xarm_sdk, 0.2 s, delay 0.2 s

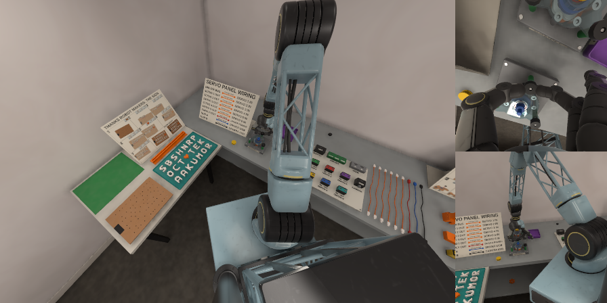R 625 -215 62, 0 0 -100, -44 -90 0, 17, tips 0 -22 157, 30 108 170, 0 18 159, -30 108 170. Base. Camera 9 187 871, 54 -13 -83, -24 -97 0
arm.set_servo_cartesian([624.9, -215.1, 62.4, 180.0, -0.2, -26.3])
arm.set_gripper_position(95)
arm.move_thumb(0.0, -22.2, 157.2)
arm.move_index(30.3, 107.6, 170.0)
arm.move_middle(0.0, 18.0, 159.1)
arm.move_ring(-30.3, 107.5, 169.5)
base.move(0.0, 0.0, 0.0)

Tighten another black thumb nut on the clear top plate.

arm.set_servo_cartesian([622.3, -216.0, 62.0, 180.1, 0.0, -63.6])
arm.set_gripper_position(0)
arm.move_thumb(0.0, -4.3, 147.7)
arm.move_index(30.3, 97.8, 175.2)
arm.move_middle(0.0, -9.0, 142.1)
arm.move_ring(-30.3, 97.4, 174.9)
